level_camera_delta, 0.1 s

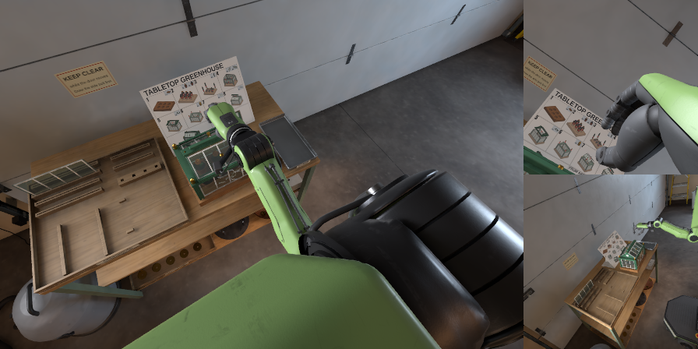R -132 526 454, -30 82 49, -42 -57 70, 23, tips 15 28 124, 23 66 125, 6 66 125, -10 40 66. Base. Camera 908, 0 87 49, 100 0 0

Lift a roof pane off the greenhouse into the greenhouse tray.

R500507499500500500501t500500499i500500500m500500500r500500500 B500500500
